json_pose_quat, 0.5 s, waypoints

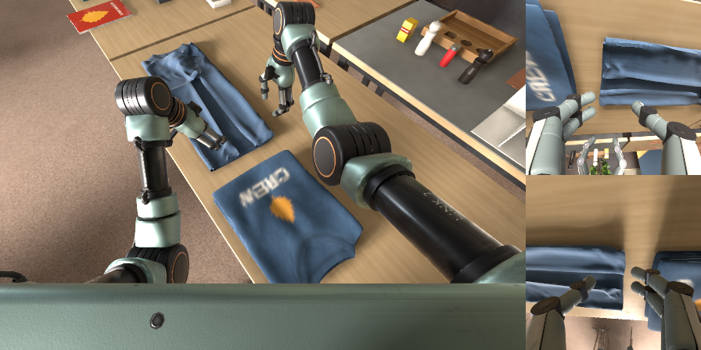R 659 -26 939, 3 16 -99, -81 -58 -11, 49, tips 0 -34 146, 12 32 147, -12 33 147. L 546 138 941, 38 -31 -87, 76 64 11, 50, tips 0 34 146, 12 -33 147, -12 -33 147. Base. Head 0 60. Camera 120 1 1458, 50 0 -87, 0 -100 0
{"right": {"position": [0.659, -0.026, 0.939], "rotation": [0.076, -0.888, 0.453, 0.025], "gripper": 0.049, "thumb": [0.000, -0.034, 0.146], "index": [0.012, 0.032, 0.147], "middle": [-0.012, 0.033, 0.147]}, "left": {"position": [0.546, 0.138, 0.941], "rotation": [0.248, 0.421, 0.871, -0.058], "gripper": 0.050, "thumb": [0.000, 0.034, 0.146], "index": [0.012, -0.033, 0.147], "middle": [-0.012, -0.033, 0.147]}, "base": [0.000, 0.000, 0.000], "head": [0.000, 1.050]}

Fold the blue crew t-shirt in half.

{"right": {"position": [0.650, -0.020, 0.837], "rotation": [0.087, -0.887, 0.453, 0.025], "gripper": 0.050}, "left": {"position": [0.541, 0.140, 0.839], "rotation": [0.222, 0.428, 0.874, -0.063], "index": [0.012, -0.032, 0.147]}, "head": [0.000, 1.049]}
